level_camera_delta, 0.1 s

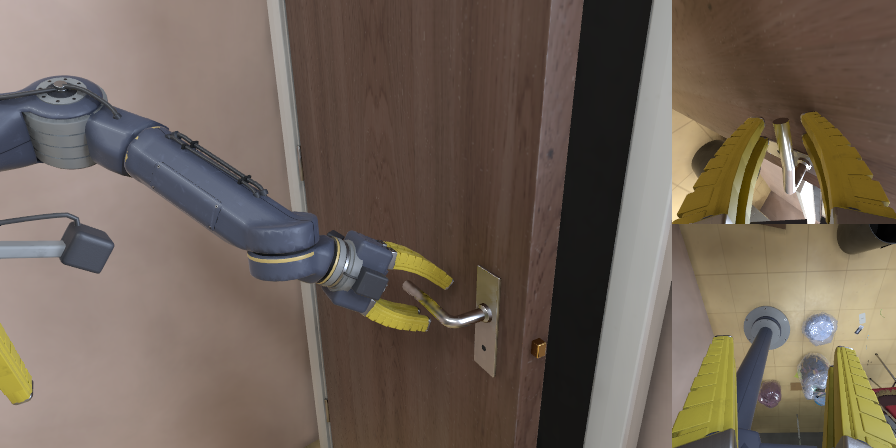R -243 253 230, 0 100 0, 44 0 -90, 110. L 104 381 610, 79 55 27, 50 -84 23, 45. Camera 1386, -3 39 92, 100 8 0

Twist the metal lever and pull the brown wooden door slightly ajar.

R500500500 L486492495500500500499
